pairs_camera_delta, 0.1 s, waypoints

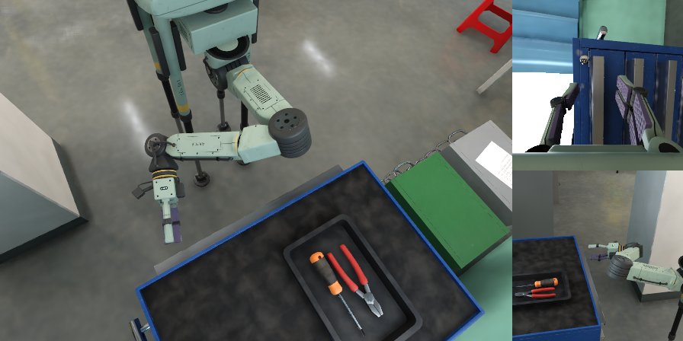R -221 172 769, 17 96 -23, -15 26 95, 63. Camera 1710, 6 -41 -91

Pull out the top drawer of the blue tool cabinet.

position x=+9 y=+46 z=-10 rotation rx=+0.2 ry=-0.2 rz=+0.2 grip=-11
